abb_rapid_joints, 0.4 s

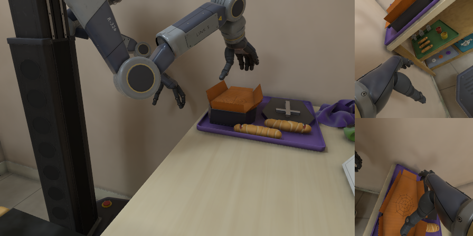R joints -14 35 -24 87 30 -83 -20, 458 107 928, 0 3 -100, 43 90 3, 96, tips 15 -36 107, 21 130 107, 4 130 108, -13 131 105, -31 125 83. L joints 0 -54 19 119 40 -35 -39, 209 260 762, 0 0 -100, -100 9 0, 96, tips 15 12 123, 21 -106 124, 4 -106 125, -13 -107 122, -28 -104 102. Torso joints 609. Base. Camera 423 -705 1102, -16 91 -38, 98 18 2
T_ROB_R: MoveAbsJ [-14.1,34.7,-23.7,87.0,29.8,-82.6,-20.1], vmax, fine, tool0;
T_ROB_R: g_MoveTo 96.0;
T_ROB_R: Set_thumb [14.7,-35.8,106.8];
T_ROB_R: Set_index [20.9,130.1,106.9];
T_ROB_R: Set_middle [4.1,130.4,108.1];
T_ROB_R: Set_ring [-12.7,130.8,104.6];
T_ROB_R: Set_little [-30.7,125.0,83.5];
T_ROB_L: MoveAbsJ [0.3,-54.3,18.6,118.9,40.4,-34.7,-38.8], vmax, fine, tool0;
T_ROB_L: g_MoveTo 96.0;
T_ROB_L: Set_thumb [15.0,12.0,123.1];
T_ROB_L: Set_index [21.1,-105.7,124.2];
T_ROB_L: Set_middle [4.0,-106.2,125.3];
T_ROB_L: Set_ring [-12.6,-106.9,121.5];
T_ROB_L: Set_little [-28.2,-104.4,102.2];
Set_torso [609.0];
Set_base [0.0,0.0,0.0];

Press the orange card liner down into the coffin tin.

T_ROB_R: MoveAbsJ [-12.4,38.2,-23.2,79.2,38.8,-84.7,-33.4], vmax, fine, tool0;
T_ROB_R: Set_thumb [14.3,-36.1,106.6];
T_ROB_R: Set_index [20.8,129.3,106.7];
T_ROB_R: Set_middle [4.2,130.6,108.0];
T_ROB_R: Set_ring [-12.6,130.4,104.1];
T_ROB_R: Set_little [-30.6,125.0,83.6];
T_ROB_L: MoveAbsJ [0.2,-54.4,18.6,119.0,40.4,-34.6,-38.8], vmax, fine, tool0;
Set_base [0.2,-0.1,0.0];
